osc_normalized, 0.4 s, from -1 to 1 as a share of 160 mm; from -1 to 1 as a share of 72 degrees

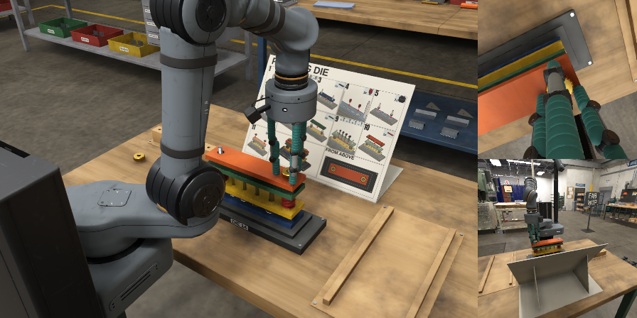R 404 -188 163, 1 0 -100, 28 -96 0, 40. Base. Camera -294 -560 686, 69 50 -53, 57 -82 -3

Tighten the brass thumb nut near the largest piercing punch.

[-0.002, 0.001, 0.001, -0.010, 0.005, 0.680, 0.37, 0.000, 0.000, 0.000]
